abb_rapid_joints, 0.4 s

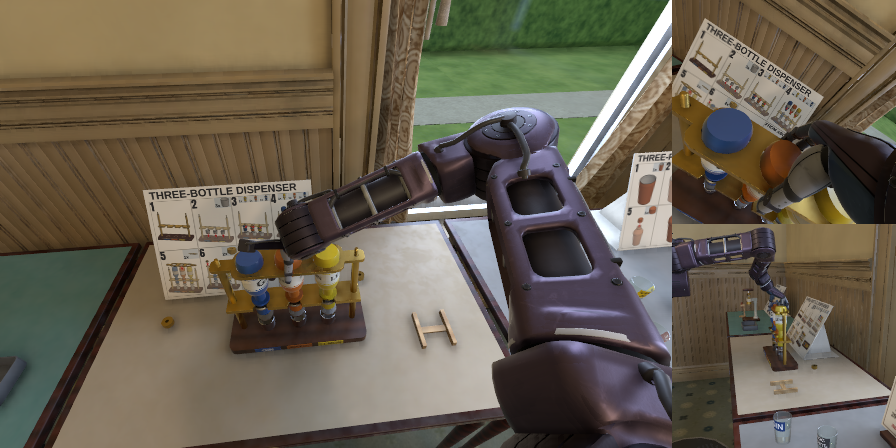R joints 103 38 -119 118 50 -68 117, 506 -94 255, 3 18 -98, 94 -34 -3, 68, tips 12 2 106, 23 84 106, -2 82 109, -8 34 55, -18 32 50. Torso joints 741. Base. Head -23 43. Camera 128 -34 708, 67 -28 -68, -39 -92 0
MoveAbsJ [102.5,37.7,-118.8,118.0,49.6,-68.2,117.0], vmax, fine, tool0;
g_MoveTo 68.0;
Set_thumb [12.4,2.2,106.3];
Set_index [23.1,83.8,105.6];
Set_middle [-1.9,81.8,109.2];
Set_ring [-8.4,33.9,55.1];
Set_little [-18.0,32.4,50.0];
Set_torso [741.2];
Set_base [0.0,0.0,0.0];
Set_head [-22.8,43.1];

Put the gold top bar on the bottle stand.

MoveAbsJ [111.8,46.7,-117.9,119.5,58.7,-62.4,102.0], vmax, fine, tool0;
g_MoveTo 65.5;
Set_thumb [12.6,2.5,105.9];
Set_index [22.4,83.7,105.9];
Set_middle [-0.9,81.6,108.7];
Set_ring [-8.8,33.4,54.4];
Set_little [-17.5,32.4,49.4];
Set_base [-0.3,-0.1,0.0];
